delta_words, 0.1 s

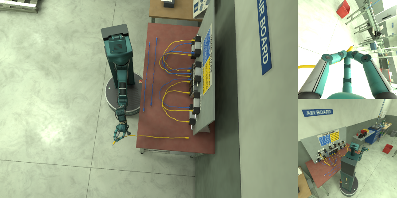R -214 1942 267, -45 47 -76, -87 -44 24, 0, tips 0 -10 154, 5 3 152, -8 5 154. Base. Camera 2122, 3 95 30, 100 -3 0

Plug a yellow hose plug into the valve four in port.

R left 2 away 5 tipaway 0 close 1t500509495i494496497m511494494 B500500500
